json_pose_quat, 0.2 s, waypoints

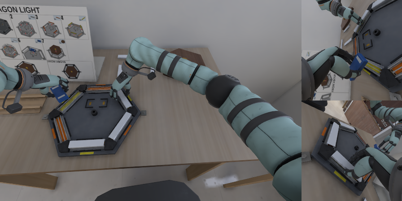R 509 48 37, 2 2 -100, -43 90 1, 21, tips 13 23 104, 18 56 105, 4 56 104. L 518 274 89, 25 16 -96, -54 84 0, 31, tips 13 -17 105, 18 -61 105, 3 -61 105. Base. Head -8 46. Camera 144 -10 497, 58 -10 -81, -14 -99 2
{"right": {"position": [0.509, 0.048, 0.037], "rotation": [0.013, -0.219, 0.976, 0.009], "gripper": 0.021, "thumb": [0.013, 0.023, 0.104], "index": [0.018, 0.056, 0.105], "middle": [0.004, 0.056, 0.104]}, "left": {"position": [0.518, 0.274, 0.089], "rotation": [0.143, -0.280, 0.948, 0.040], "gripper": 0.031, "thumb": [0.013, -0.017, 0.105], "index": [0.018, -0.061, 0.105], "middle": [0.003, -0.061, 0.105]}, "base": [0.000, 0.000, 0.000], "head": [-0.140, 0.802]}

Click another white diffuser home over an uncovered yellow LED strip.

{"right": {"position": [0.509, 0.048, 0.035], "rotation": [0.007, -0.221, 0.975, 0.008], "gripper": 0.006, "thumb": [0.013, 0.027, 0.103], "index": [0.018, 0.052, 0.104], "middle": [0.004, 0.054, 0.104]}, "left": {"gripper": 0.016, "thumb": [0.014, -0.031, 0.102], "index": [0.018, -0.051, 0.103], "middle": [0.003, -0.057, 0.104]}}
